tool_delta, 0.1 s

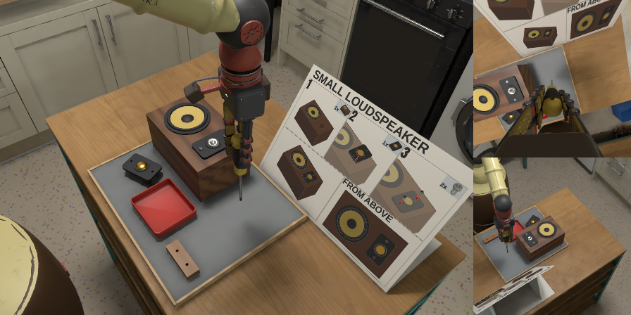R 8 569 532, 1 100 0, 35 0 -94, 30. Camera 803, 0 74 67, 100 0 0

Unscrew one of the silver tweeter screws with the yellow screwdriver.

R492479473500499554491
